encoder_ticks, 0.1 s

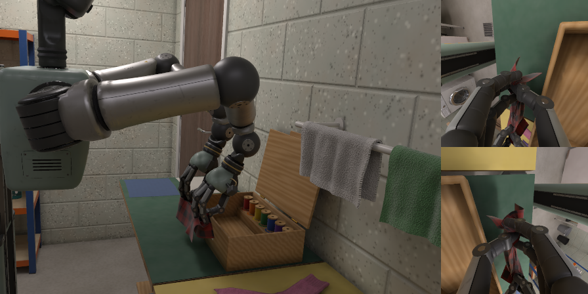R joints 107 17 -116 94 -71 43 -16, 433 -66 130, -47 7 -88, -88 -3 47, 0, tips 0 -2 142, 23 -8 143, 0 15 147, -23 3 145. L joints 111 20 -121 97 -69 44 -18, 434 97 134, -46 -6 -88, 89 -3 -46, 0, tips 0 3 145, 23 3 143, 0 -15 148, -23 3 145. Torso joints 723. Base. Camera 134 -1017 527, 33 92 -20, 94 -32 6
3269,2238,727,3116,1238,2537,1865,0,0,-2,142,23,-8,143,0,15,147,-23,3,145,3311,2276,671,3150,1260,2550,1841,0,0,3,145,23,3,143,0,-15,148,-23,3,145,723,0,0,2048

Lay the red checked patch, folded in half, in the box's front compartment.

3270,2236,728,3116,1237,2537,1867,0,0,7,137,23,-8,143,0,6,144,-23,1,144,3311,2280,671,3153,1261,2549,1840,1,0,-13,136,23,4,143,0,-1,143,-23,8,142,723,3,-13,2048
